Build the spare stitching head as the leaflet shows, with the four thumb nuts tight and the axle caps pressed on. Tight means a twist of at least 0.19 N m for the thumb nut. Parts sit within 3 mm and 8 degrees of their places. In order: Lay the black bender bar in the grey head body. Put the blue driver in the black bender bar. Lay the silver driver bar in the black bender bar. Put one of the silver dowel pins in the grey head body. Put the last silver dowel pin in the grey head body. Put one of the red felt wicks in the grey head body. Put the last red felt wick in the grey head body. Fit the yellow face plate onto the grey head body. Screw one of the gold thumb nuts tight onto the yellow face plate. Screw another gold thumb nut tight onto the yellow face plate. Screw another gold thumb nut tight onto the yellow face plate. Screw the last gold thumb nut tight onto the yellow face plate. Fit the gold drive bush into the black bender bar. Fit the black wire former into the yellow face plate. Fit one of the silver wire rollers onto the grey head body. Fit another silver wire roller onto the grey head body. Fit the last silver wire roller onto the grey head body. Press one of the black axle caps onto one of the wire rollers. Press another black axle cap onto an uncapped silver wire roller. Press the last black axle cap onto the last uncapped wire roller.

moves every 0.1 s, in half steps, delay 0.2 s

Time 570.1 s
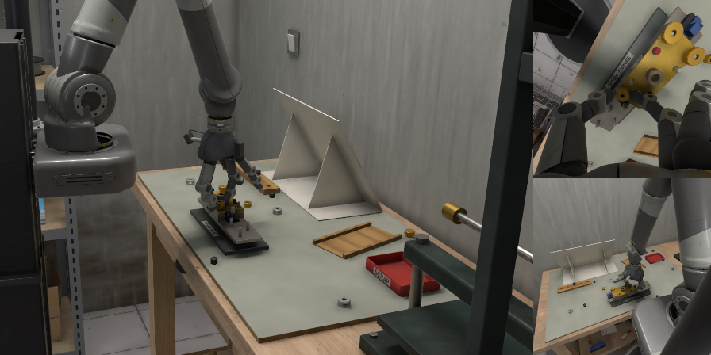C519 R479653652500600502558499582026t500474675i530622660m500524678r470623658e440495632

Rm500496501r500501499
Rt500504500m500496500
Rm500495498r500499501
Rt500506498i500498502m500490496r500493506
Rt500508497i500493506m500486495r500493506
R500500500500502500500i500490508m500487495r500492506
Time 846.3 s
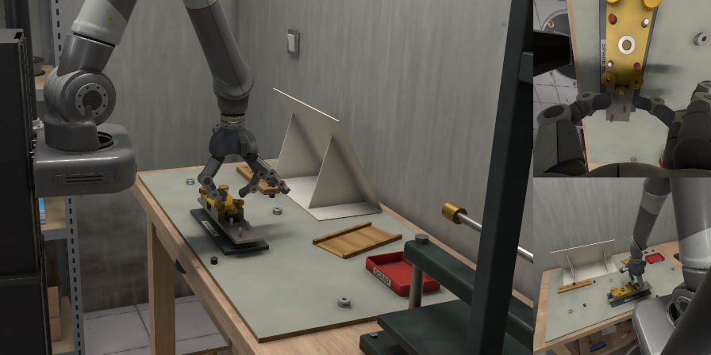C519 R486647650501600502590498544031t500471658i530622660m500526660r470624657e438494632

R504498547499470502500
R505502545500470500500
R504500544500472500500
R502500542500472500500
R504502547501470498500
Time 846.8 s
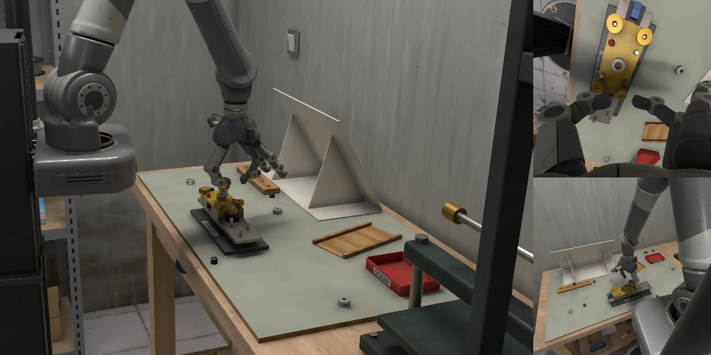C519 R488645662500600501574499567031t500471658i530622660m500526660r470624657e439495635

R504502547501470498500
R503500545500472500500
R503500545500472500500
R504500547500470500500
R504500547500470500500
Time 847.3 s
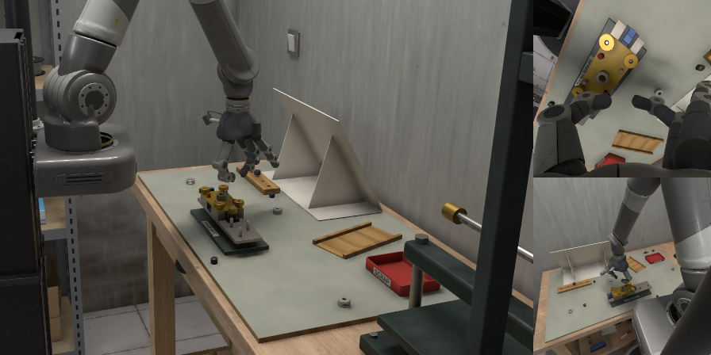C519 R489646676500600501552499585031t500471658i530622660m500526660r470624657e441497640

R503500545501472498500
R503500545501472498500
R501500544500470500500
R504502544500472500500
R505502545500472500500
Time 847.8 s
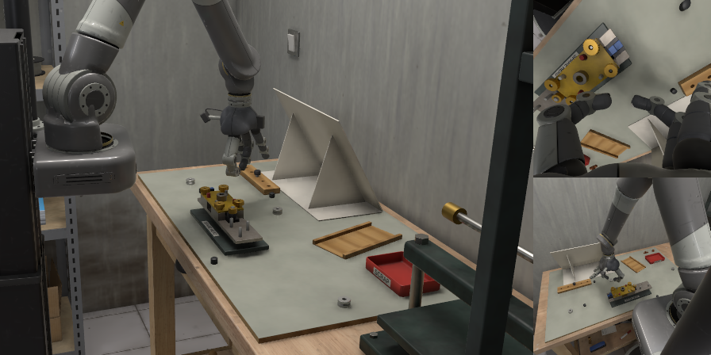C519 R489646690500600501526499597031t500471658i530622660m500526660r470624657e444500645

R504500544500470500500
R503498545502470501500
R504500544500472500500
R505500545501472498500
R503502545501472498500
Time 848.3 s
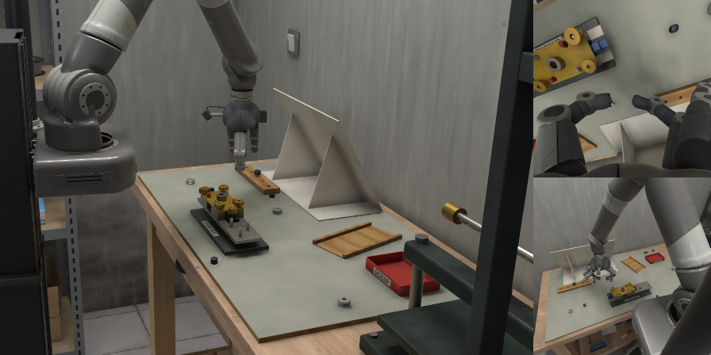C519 R490646703500600500497499600031t500471658i530622660m500526660r470624657e448504650

R503502545500472500500
R503502545500470500500
R504500547500470500500
R503500545500472500500
R503500545503472500500
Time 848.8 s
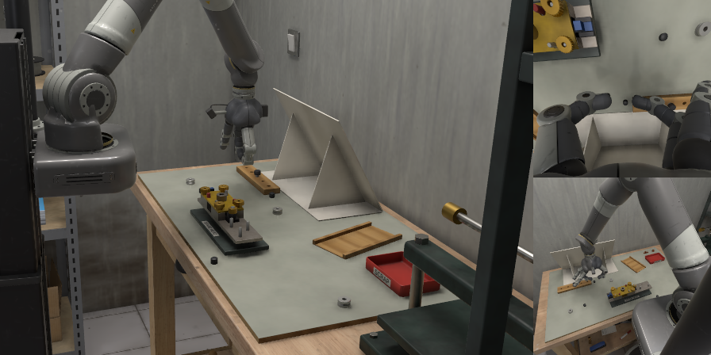C519 R490646715500600500472500596031t500471658i530622660m500526660r470624657e451508654

R503502545501472498500
R504502544500472500500
R503502545500470500500
R505500545501470498500
R504500547501472498500
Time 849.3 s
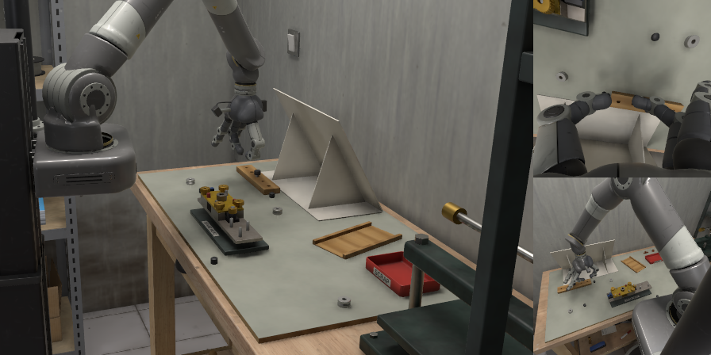C519 R490647728499600500446500584031t500471658i530622660m500526660r470624657e454514659

R503500545500472500500
R504502547500472500500
R510506546500472500500
R514510547500472500500
R523518546501474498500
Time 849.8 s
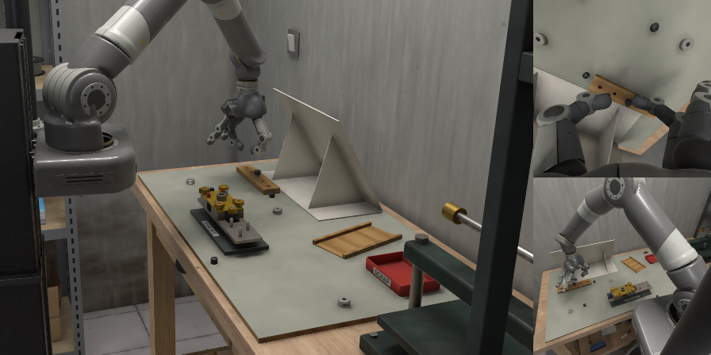C519 R491647743500600500423500563031t500471658i530622660m500526660r470624657e458523666

R531528542501476498500
R532532540502480501500
R528534535502484501500
R520536523501488498500
R509536512501492498500
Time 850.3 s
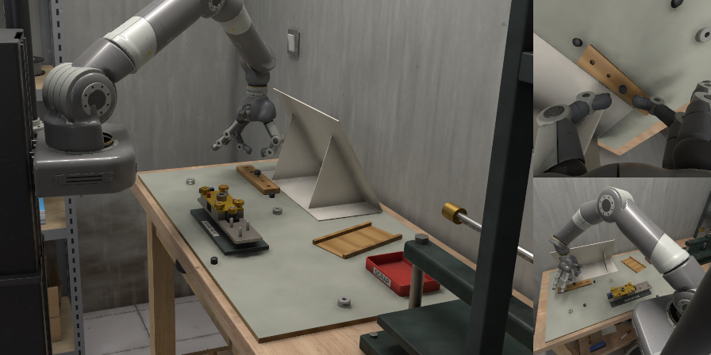C519 R498655754499600499411499545031t500471658i530622660m500526660r470624657e464537674

R505526504
R503516500
R500506500
R498502499
hold
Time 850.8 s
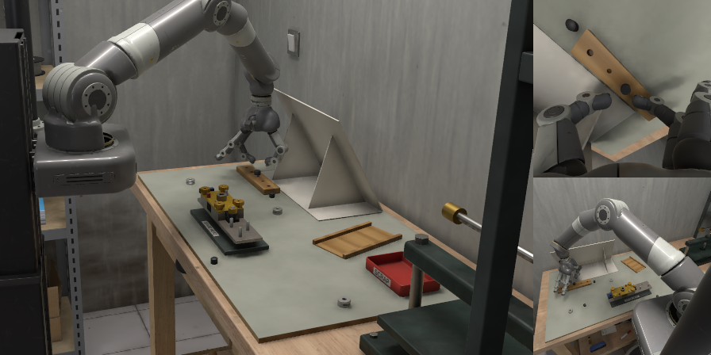C519 R500661756500600500409500542031t500471658i530622660m500526660r470624657e465542676

hold
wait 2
R497502500
R494504501
R494508501
R496508499
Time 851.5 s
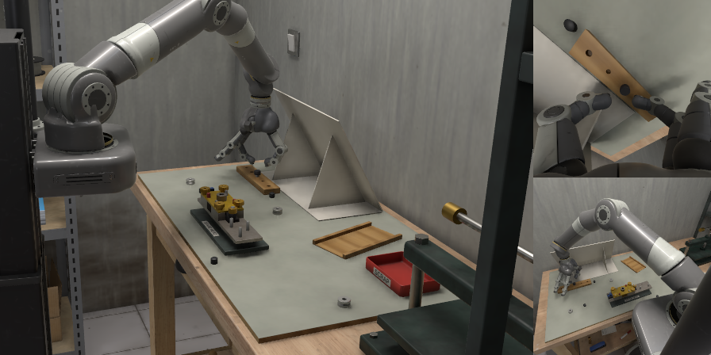C519 R499662756500600500409500542031t500471658i530622660m500526660r470624657e465542676

R496510499
R496510499
R497510500
R499508502
R500508500
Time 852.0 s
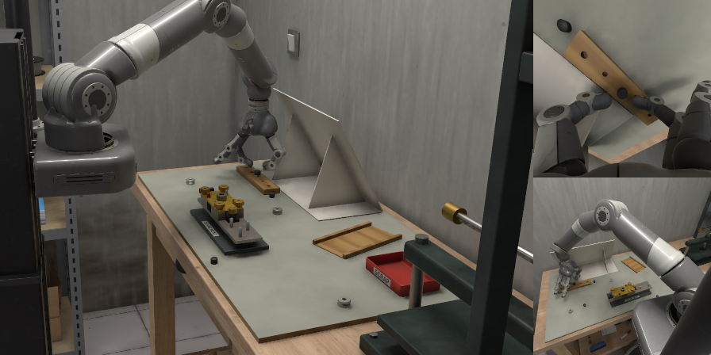C519 R498665756500600500409500542031t500471658i530622660m500526660r470624657e465543677

R500510500
R500510500
R500510500
R500510500
R500510500
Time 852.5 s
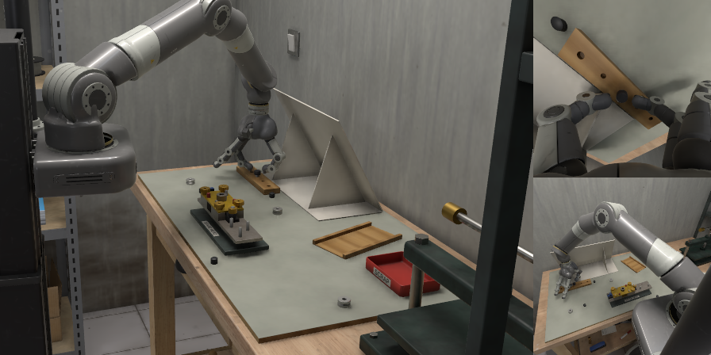C519 R498667756500600500409500542031t500471658i530622660m500526660r470624657e466545678

R500508500
R500506497
R500504497
hold
R500500500
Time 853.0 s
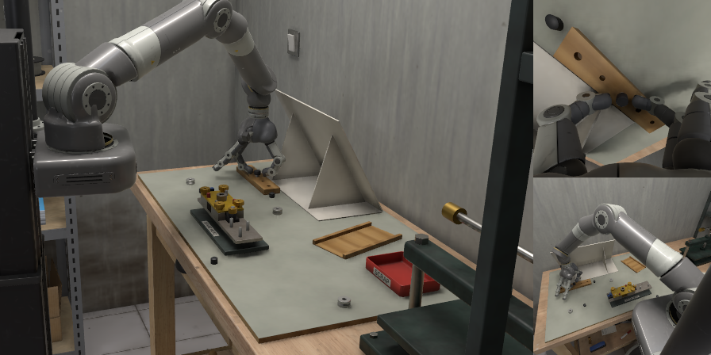C519 R498669756500600500409500542031t500471658i530622660m500526660r470624657e466546678

hold
hold
R499500502
R500502503
hold
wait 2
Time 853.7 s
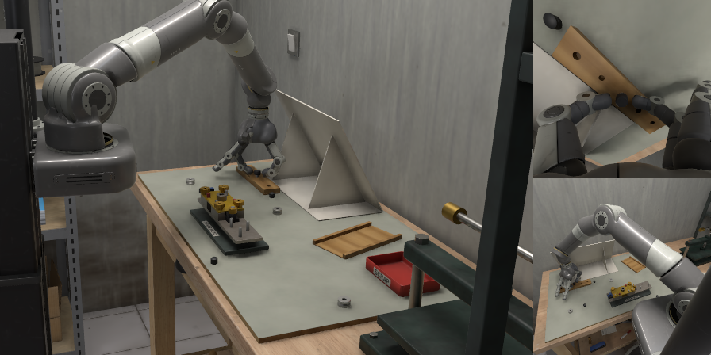C519 R498670756500600500409500542031t500471658i530622660m500526660r470624657e466547678

hold
Rt500504500i500503497m500496500
Rt500508500m500493500
Rt500502500i500502498m500497499r500499501
Rt500501500i500504497m500497500r500501500
Rt500502500m500495500
Rt500503500
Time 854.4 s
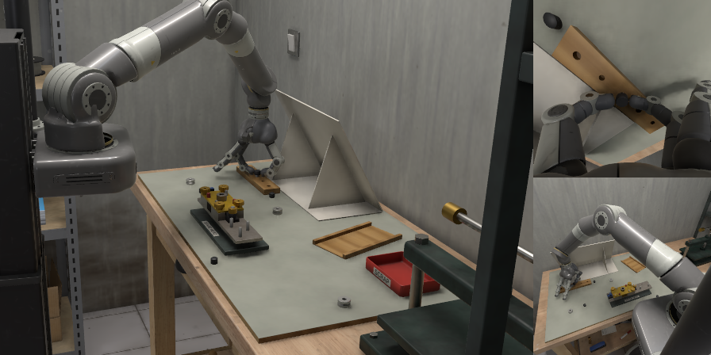C519 R498670756500600500409500542022t500476658i530621661m500521660r470624657e466547678

Rt500504500m500496500
Rt500500499m500499499
Rt500502498i500497503m500495497r500499501
Rt500504497i500493506m500491495r500495504
Rt500505497i500493506m500491495r500491507
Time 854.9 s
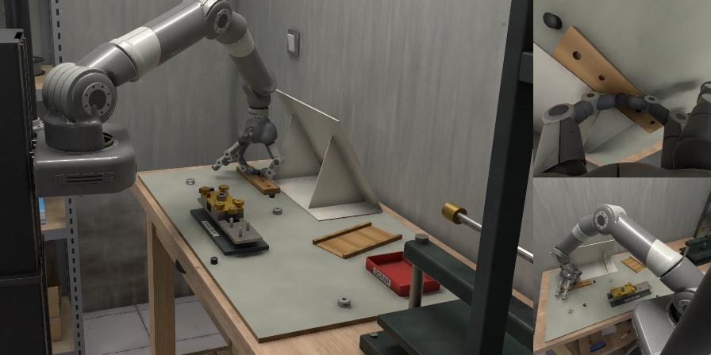C519 R498670756500600500409500542017t500477658i530624657m500517660r470623659e466547678

Rt500506498i500492506m500491496r500492506
Ri500492506r500492506
Ri500492506r500492505
Ri500492505m500491496r500492505
Ri500492505r500492505
